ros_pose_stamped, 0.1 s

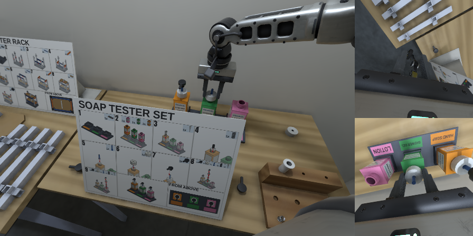R 506 -274 156, 0 0 -100, 50 87 0, 38. L 438 381 254, 0 0 -100, 35 -94 0, 32. Base. Head -17 49. Camera 114 -23 535, 63 -20 -75, -30 -96 0
right_pose: {position: {x: 0.5065, y: -0.2736, z: 0.1556}, orientation: {x: -0.259, y: -0.966, z: -0.001, w: 0.002}}
right_gripper: {position: 0.0376}
left_pose: {position: {x: 0.4379, y: 0.3807, z: 0.2537}, orientation: {x: 0.984, y: 0.177, z: -0.002, w: 0.000}}
left_gripper: {position: 0.0316}
base: {forward: 0.0000, left: 0.0000, turn_left: 0.000}
head: {pan: -0.301, tilt: 0.850}

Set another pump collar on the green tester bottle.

right_pose: {position: {x: 0.5071, y: -0.2749, z: 0.1526}, orientation: {x: -0.469, y: -0.883, z: -0.001, w: 0.002}}
right_gripper: {position: 0.0273}
left_pose: {position: {x: 0.4384, y: 0.3807, z: 0.2533}, orientation: {x: 0.984, y: 0.177, z: -0.002, w: 0.000}}
